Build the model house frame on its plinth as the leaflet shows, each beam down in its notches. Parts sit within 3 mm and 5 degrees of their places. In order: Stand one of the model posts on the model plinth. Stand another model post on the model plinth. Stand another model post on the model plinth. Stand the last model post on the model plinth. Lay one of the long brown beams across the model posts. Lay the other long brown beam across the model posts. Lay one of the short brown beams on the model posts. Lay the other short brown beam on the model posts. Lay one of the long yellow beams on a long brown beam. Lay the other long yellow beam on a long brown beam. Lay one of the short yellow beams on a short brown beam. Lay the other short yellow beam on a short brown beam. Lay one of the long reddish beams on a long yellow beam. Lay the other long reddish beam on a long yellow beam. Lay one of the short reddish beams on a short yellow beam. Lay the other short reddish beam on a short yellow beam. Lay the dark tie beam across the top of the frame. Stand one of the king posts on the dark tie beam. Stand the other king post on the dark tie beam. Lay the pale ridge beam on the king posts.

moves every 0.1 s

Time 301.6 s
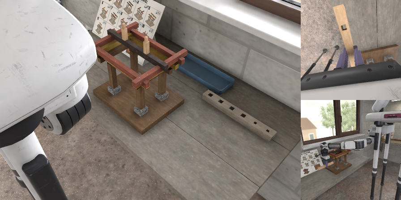C546 R406680504500600501574500568017e377616418

R518449496
R524453496
R530457496499499500500
R536461496
R540465496
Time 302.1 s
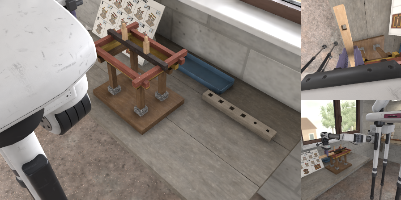C546 R422656502500600500573500568017e381603420

R543472495
R546477493
R547480492
R548482492500499500500
R548483490
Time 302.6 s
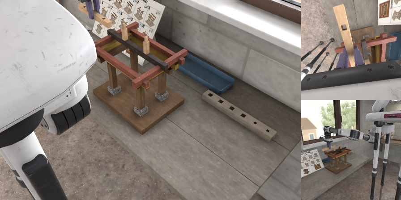C546 R447644498500600500572500569017e390595427

R548483488
R547483484
R546483480
R544483474500499499500
R541485470
